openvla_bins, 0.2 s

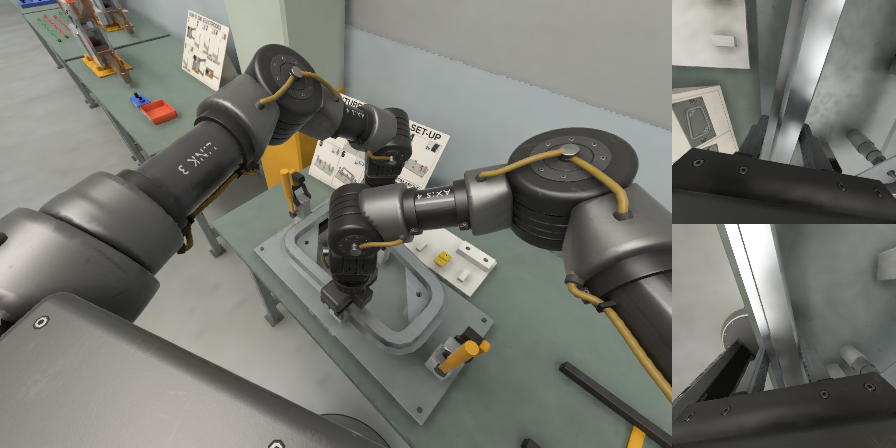R 26 176 624, 0 63 78, 72 -54 44, 43. L 100 -7 777, -1 63 78, -83 42 -35, 43. Base. Head 22 50. Camera 719, 0 -64 -77

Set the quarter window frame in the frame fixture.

128 131 131 128 128 128 76 128 130 131 128 128 128 76 128 128 128 128 128
